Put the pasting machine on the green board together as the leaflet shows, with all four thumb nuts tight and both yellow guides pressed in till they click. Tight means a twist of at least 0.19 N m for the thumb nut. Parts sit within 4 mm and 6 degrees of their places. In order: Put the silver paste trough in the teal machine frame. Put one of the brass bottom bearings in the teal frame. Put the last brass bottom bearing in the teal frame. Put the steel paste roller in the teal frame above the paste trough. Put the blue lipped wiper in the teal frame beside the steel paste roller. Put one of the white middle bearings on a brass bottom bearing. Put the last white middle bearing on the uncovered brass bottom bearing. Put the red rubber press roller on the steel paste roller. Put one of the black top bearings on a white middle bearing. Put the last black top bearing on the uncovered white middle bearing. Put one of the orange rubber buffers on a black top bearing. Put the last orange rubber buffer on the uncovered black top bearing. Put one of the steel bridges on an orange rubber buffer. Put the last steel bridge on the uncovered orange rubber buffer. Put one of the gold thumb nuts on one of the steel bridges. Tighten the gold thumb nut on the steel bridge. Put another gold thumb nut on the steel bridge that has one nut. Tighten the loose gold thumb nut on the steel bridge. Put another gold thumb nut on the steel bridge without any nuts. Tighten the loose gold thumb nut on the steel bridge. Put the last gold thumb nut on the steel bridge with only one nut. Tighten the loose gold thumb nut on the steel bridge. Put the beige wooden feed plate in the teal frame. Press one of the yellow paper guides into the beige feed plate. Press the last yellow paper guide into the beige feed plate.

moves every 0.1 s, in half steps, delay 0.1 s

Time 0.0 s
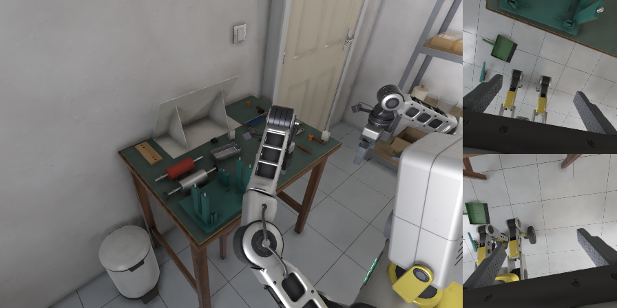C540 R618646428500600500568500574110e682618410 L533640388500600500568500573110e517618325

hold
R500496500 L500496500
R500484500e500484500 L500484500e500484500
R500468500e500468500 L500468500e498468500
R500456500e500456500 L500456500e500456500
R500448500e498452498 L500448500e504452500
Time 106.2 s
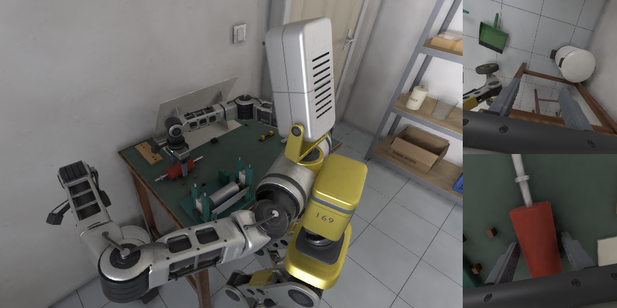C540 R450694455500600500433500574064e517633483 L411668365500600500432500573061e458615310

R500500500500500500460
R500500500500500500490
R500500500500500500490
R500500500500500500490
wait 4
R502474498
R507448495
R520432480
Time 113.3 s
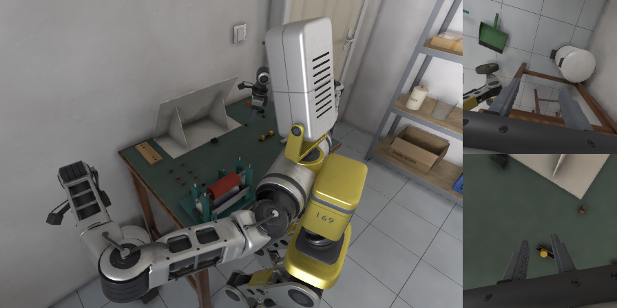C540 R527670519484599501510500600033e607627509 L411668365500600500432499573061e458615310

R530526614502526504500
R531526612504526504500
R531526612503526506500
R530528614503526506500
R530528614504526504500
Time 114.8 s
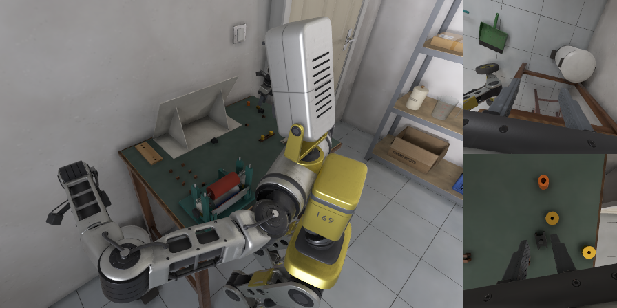C540 R544685581479597515556500583033e596629513 L411668365500600500432500573061e458615310

R504516496500500502500
R507532493
R507536495
R500532498
R500530500
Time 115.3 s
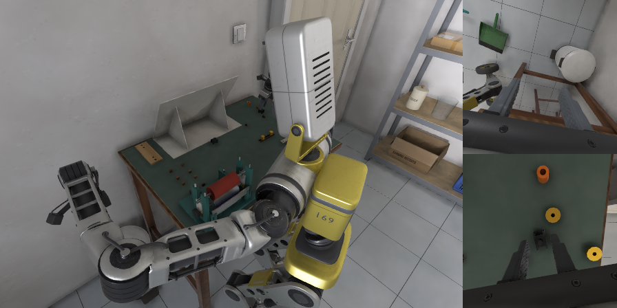C540 R546691580478597515556500583033e597630512 L411668365500600500432500573061e458615310

R500528498
R500516500
hold
R500500500
hold
R502500500500500500467
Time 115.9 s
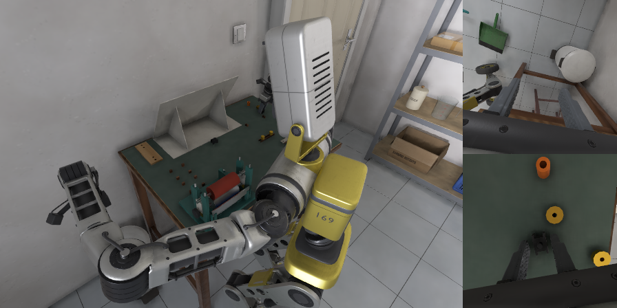C540 R545695580478597515556500583033e597632513 L411668365500600500432500573061e458615310

hold
R500500500
hold
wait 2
R500474500
R499452492500498500500
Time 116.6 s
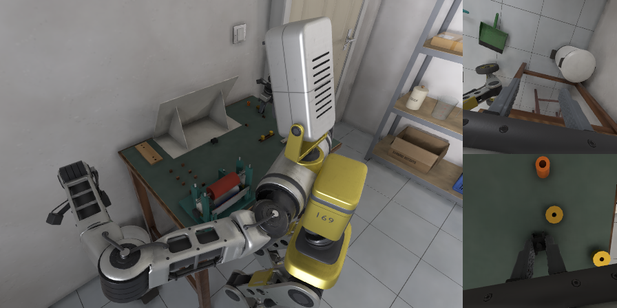C540 R545695580478597514556500583018e597632513 L411668365500600500432500573061e458615310

R498450460500482500500
R494462425500464500500
R492468401498452500500
R492470387498446500500
R493472379498444500500
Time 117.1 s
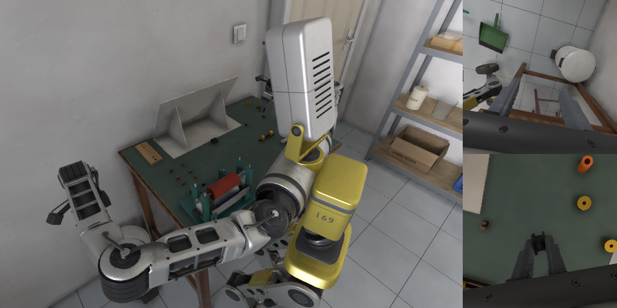C540 R544684566476596510536500593018e608629509 L411668365500600500432500573061e458615310

R493472377498442500500
R491474376498442500500
R491474376498442500500
R491472376498440500500
R489472376498440500500
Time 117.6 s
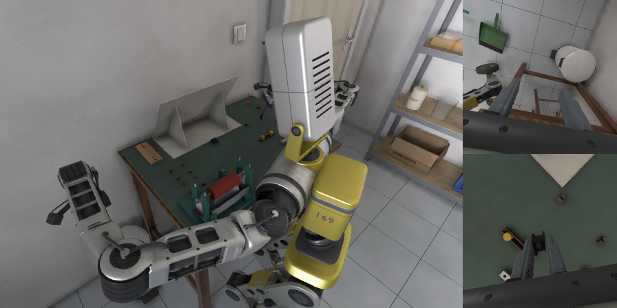C540 R542676531475597495479499598018e620626502 L411668365500600500432500573061e458615310

R487472378498438500500
R484470380498438500500
R480470379496436500500
R478470379496434500500
R476470381498434500500
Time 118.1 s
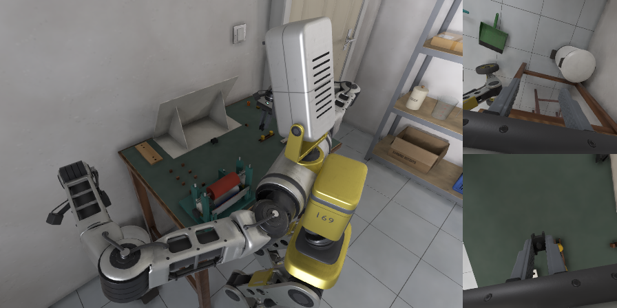C540 R539669501481597483433500575018e621626502 L411668365500600500432500573061e458615310

R474468383498434500500
R472468384498432500500e409496545
R468466386498430500500e387486543 Le500496500
R463466390498428500500e362478536
R459466391498428500500
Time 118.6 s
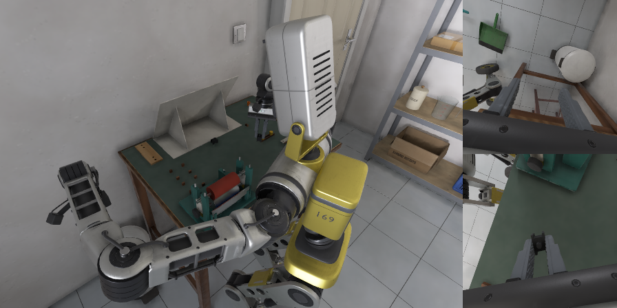C540 R531659467497597475401500515018e599625512 L411668365500600500432500573061e458614310

R457466393498428500500
R457466395498428500500
R458468401498432500500
R461474409498438502500e366474454
R467486426498450502500e398478453
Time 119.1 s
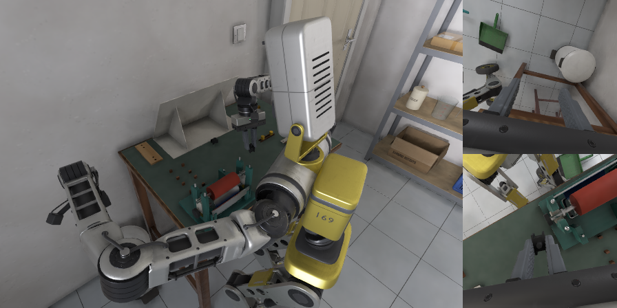C540 R521651442513597477410501456018e555618511 L411668365500600500432500573061e458615310

R476502445498462500500
R487524472498480500500
R497538492
R500526500
hold
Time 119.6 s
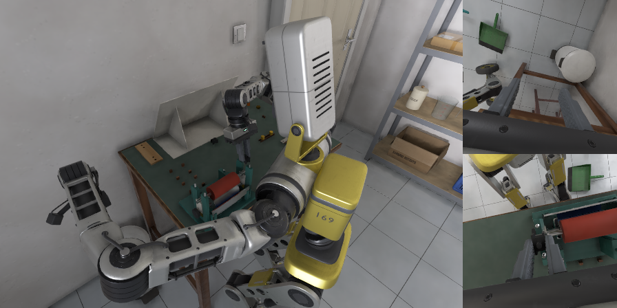C540 R516654430519596481427500432018e538618503 L411668365500600500432500573061e458614310

R500500500500500500500
hold
R500502502
R498506502
R498510504500498502500
R498510502
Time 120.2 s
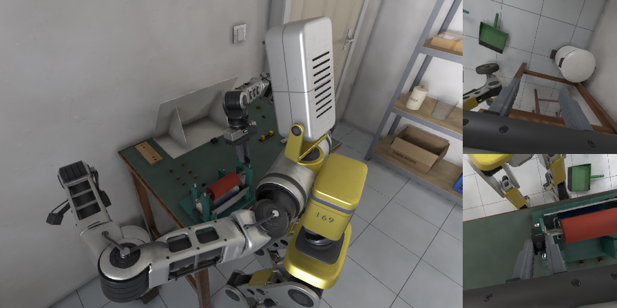C540 R516656430518596481427500432018e538619503 L411668365500600500432500573061e458614310

R498508502
R500508500
R500508500
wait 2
R500506500
R498504498
R500502498
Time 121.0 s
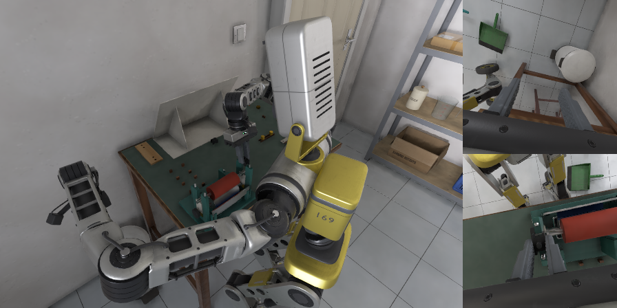C540 R516657430517597481427499431018e539620503 L411668365500600500432499573061e458614310

R502502496
R504504498
hold
R502500504
R499498506
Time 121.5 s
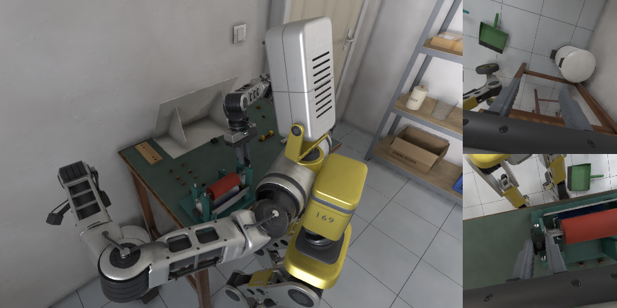C540 R516657430518597481427499431018e539620503 L411668365500600500432500573061e458615310

R499500506
R497500506
R496500504
R494500503
R494500501
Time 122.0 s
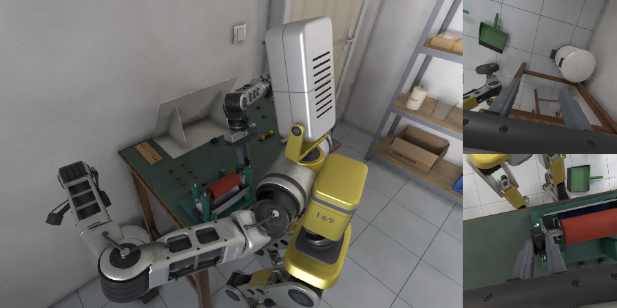C540 R516657430518596480427499431018e539621504 L411668365500600500432499573061e458614310

R496500500
R498502500
hold
R500502502
R500502504
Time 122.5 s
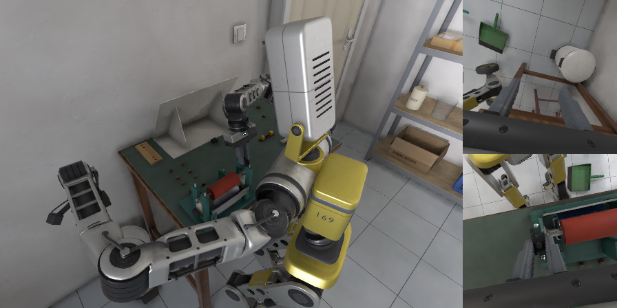C540 R516658430518596481427500431018e538620503 L411668365500600500432500573061e458614310

hold
R498502502502500500500
hold
R498500502
R498502502
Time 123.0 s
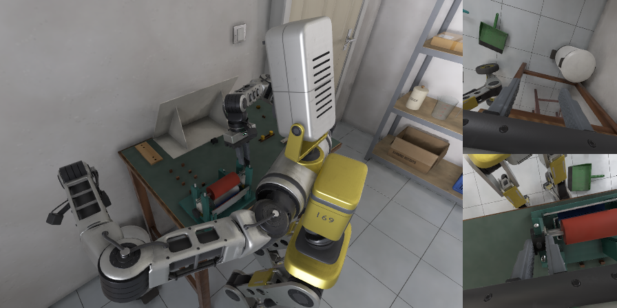C540 R516658430518596481427500431018e538621503 L411668365500600500432499573061e458614310

R498518502
R498536502
R500540504e506514505
R500534502
R498524502
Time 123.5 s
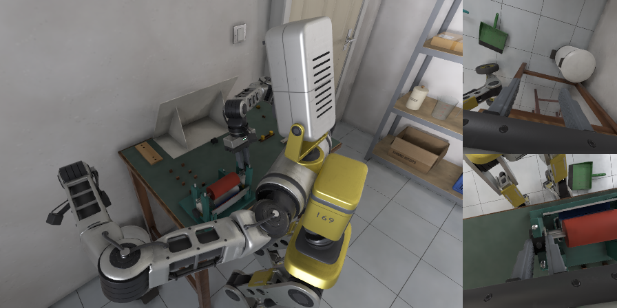C540 R516663430518597481428500431018e539623504 L411668365500600500432499573061e458614310

R498516502
R498510502
hold
hold
hold
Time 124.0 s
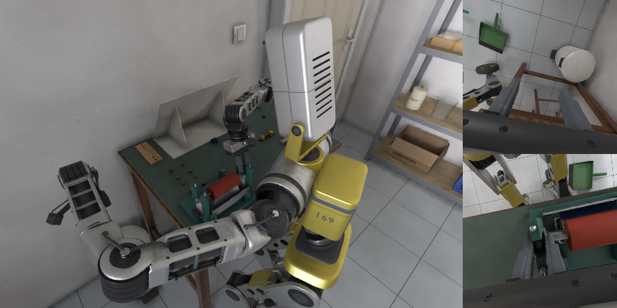C540 R516668430518596481427500431018e539625504 L411668365500600500432499573061e458614310

R498500502500500500515
R498500502500500500509
hold
hold
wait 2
R500476500
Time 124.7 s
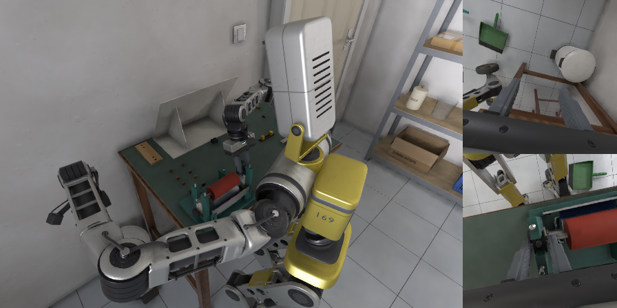C540 R515668430518596481427500431027e539625504 L411668365500600500432500573061e458614310

R500446500
R500416500
R497402506502504500506
R484430537504524502500
R466472571506544503500e555482528
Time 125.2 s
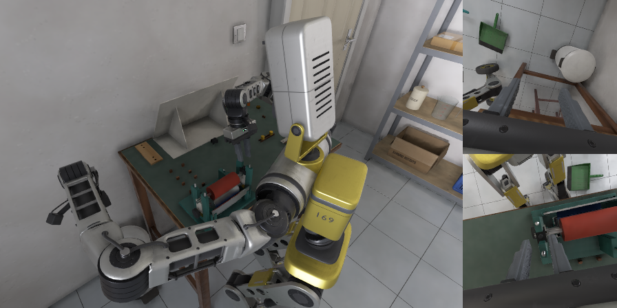C540 R515651431517597481427500432030e538617503 L411668365500600500432500573061e458614310

R458514594506558503500
R456542598508562505500
R455556600510562503500
R455556600512562501500
R455554600512562501500
